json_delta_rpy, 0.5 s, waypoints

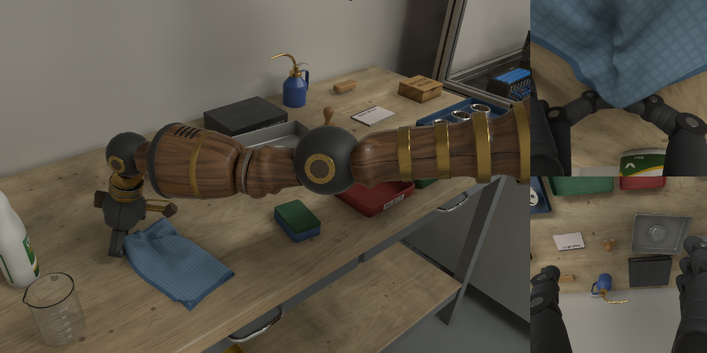R 669 21 1326, 0 0 -100, 0 100 0, 126, tips 0 -75 145, 23 74 147, 0 74 147, -23 74 147. L 681 655 905, 22 14 -97, -79 61 -9, 0, tips 0 11 129, 23 -91 139, 0 -5 131, -23 -87 142. Camera -29 841 1522, 66 -51 -55, -61 -79 1

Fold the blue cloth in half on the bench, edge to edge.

{"right": {"position": {"x": -0.5, "y": 0.0, "z": 0.0}}, "left": {"position": {"x": 4.1, "y": -20.8, "z": 12.0}, "rotation": {"roll": 0.1, "pitch": 0.6, "yaw": 0.2}, "thumb": {"thumb_x": 0.0, "thumb_y": -4.3, "thumb_z": -3.0}, "index": {"index_x": 0.0, "index_y": 2.0, "index_z": 1.7}, "middle": {"middle_x": 0.0, "middle_y": 6.9, "middle_z": -3.9}, "ring": {"ring_x": 0.0, "ring_y": -2.0, "ring_z": -1.6}}}
